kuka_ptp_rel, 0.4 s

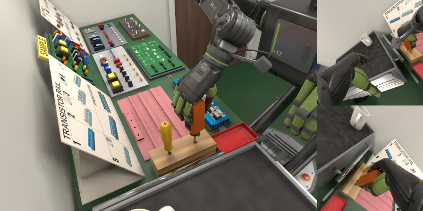R joints 120 -2 -103 67 88 -77 67, 557 82 999, -1 -6 -100, 100 3 -1, 36, tips 13 21 124, 21 71 126, 4 72 126, -12 73 122, -28 66 109. L joints 102 50 -46 98 76 -115 39, 458 289 1123, 0 0 -100, -100 0 0, 96, tips 15 12 123, 21 -106 124, 4 -106 125, -13 -107 122, -28 -104 102. Torso joints 274. Base. Camera 814 425 1431, -30 -67 -68, -87 49 -10

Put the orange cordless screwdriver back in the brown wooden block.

R: PTP_REL {A1 -3.32, A2 0.81, A3 2.74, A4 1.75, A5 -4.55, A6 -1.49, A7 1.52}
R: GRIP(20.8)
R: SET_thumb({thumb_x 1.1, thumb_y 0.1, thumb_z -0.1})
L: PTP_REL {A1 -0.26, A2 0.18, A3 0.03, A4 0.29, A5 0.02, A6 0.16, A7 0.10}
SET_torso({t1 1.7})
